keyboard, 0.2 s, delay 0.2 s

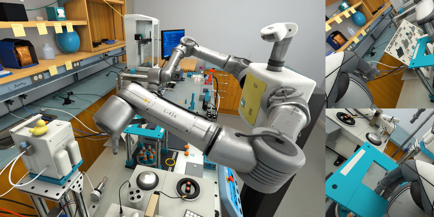R -46 486 829, 1 100 -2, -28 -2 -96, 46, tips 13 19 134, 26 82 135, 8 82 136, -11 47 60. L -168 381 505, -12 96 24, 44 26 -86, 104, tips 9 10 133, 25 -112 135, 6 -113 135, -11 -113 131. Base. Camera 731, 1 46 89, 100 -3 0

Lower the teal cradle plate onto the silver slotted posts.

R> f2 w1 x15
